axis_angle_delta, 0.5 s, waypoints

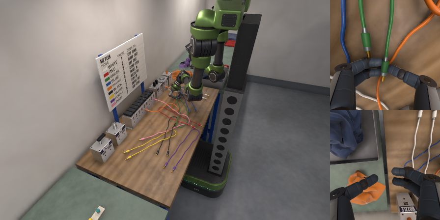R 300 -422 173, -10 0 -99, 0 100 0, 26, tips 0 -22 130, 12 21 131, -12 21 131. L 362 -112 2, 0 0 -100, 80 60 0, 8, tips 0 12 127, 12 -13 130, -12 -13 130. Base. Camera -145 1180 969, 34 -71 -62, -91 -41 -3

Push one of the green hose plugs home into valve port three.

right position: 0.0 0.0 0.0; gripper: 2.7; thumb: 0.0 0.0 0.0; index: 0.0 0.1 0.0; middle: 0.0 0.1 0.0
left position: -1.2 1.7 6.8; gripper: 0.0; thumb: 0.0 -1.1 -0.7; index: 0.0 1.0 -0.5; middle: 0.0 1.0 -0.5
base: 0.0 0.0 0.0
